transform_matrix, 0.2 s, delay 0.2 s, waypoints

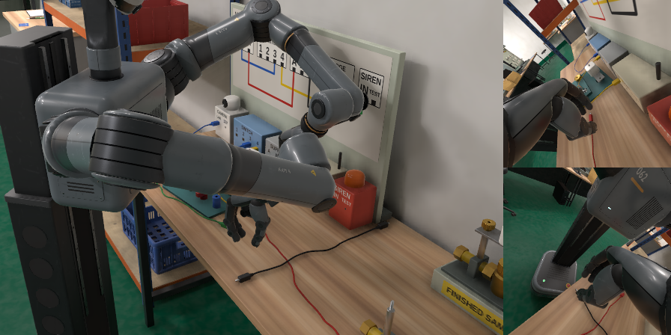R 374 -118 171, 0 0 -100, -93 36 0, 23, tips 17 27 123, 25 66 124, 6 66 124, -13 40 67. L 431 213 171, 0 0 -100, 76 -64 0, 24, tips 17 -26 124, 25 -67 125, 6 -67 125, -13 -40 66. Base. Camera 554 -944 747, -18 87 -45, 98 21 2
right matrix: -0.358 -0.934 0.001 0.374 -0.934 0.358 -0.001 -0.118 0.001 -0.001 -1.000 0.171; gripper: 0.023; thumb: 0.017 0.027 0.123; index: 0.025 0.066 0.124; middle: 0.006 0.066 0.124; ring: -0.013 0.040 0.067
left matrix: 0.645 0.764 -0.003 0.431 0.764 -0.645 0.002 0.213 0.000 -0.004 -1.000 0.171; gripper: 0.024; thumb: 0.017 -0.026 0.124; index: 0.025 -0.067 0.125; middle: 0.006 -0.067 0.125; ring: -0.013 -0.040 0.066
base: 0.000 0.000 0.000

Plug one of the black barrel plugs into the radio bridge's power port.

right matrix: -0.558 -0.829 -0.017 0.364 -0.829 0.559 -0.024 -0.085 0.030 0.000 -1.000 0.134; gripper: 0.024; middle: 0.006 0.067 0.124; ring: -0.013 0.041 0.066
left matrix: 0.639 0.770 -0.003 0.463 0.770 -0.639 0.003 0.185 0.000 -0.004 -1.000 0.149; thumb: 0.017 -0.027 0.124; index: 0.025 -0.068 0.125; middle: 0.006 -0.068 0.125
